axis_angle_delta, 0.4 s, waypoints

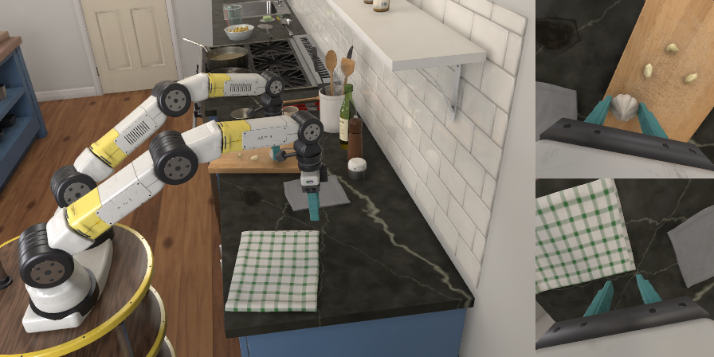R 776 10 101, 7 -1 -100, 21 98 0, 50. L 711 457 61, 0 0 -100, 1 100 0, 55. Camera 582 -1185 939, 5 86 -51, 99 -10 -7

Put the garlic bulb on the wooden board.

right position: 0.0 0.0 0.0; rotation: 0.23 0.97 -0.08 0.1
left position: 0.0 0.0 -1.4; rotation: 0.68 -0.73 0.05 0.3; gripper: 4.6
